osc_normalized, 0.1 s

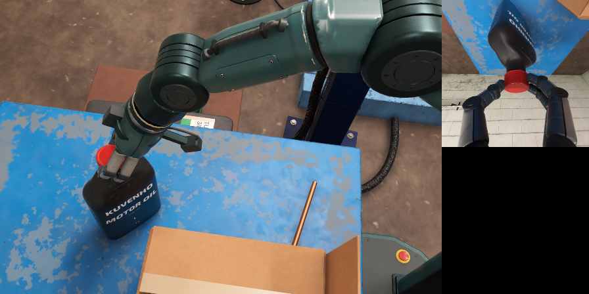R 710 62 233, 48 5 -88, -10 100 0, 30, tips 0 -21 121, 10 23 123, -10 24 123. Camera 533 369 842, 3 -49 -87, -99 -13 4

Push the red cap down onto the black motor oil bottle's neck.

[-0.003, 0.004, 0.001, 0.000, 0.000, 0.000, 0.71, 0.000, 0.000, 0.000, 0.000, 0.000, 0.000, 0.000, 0.000, 0.000]
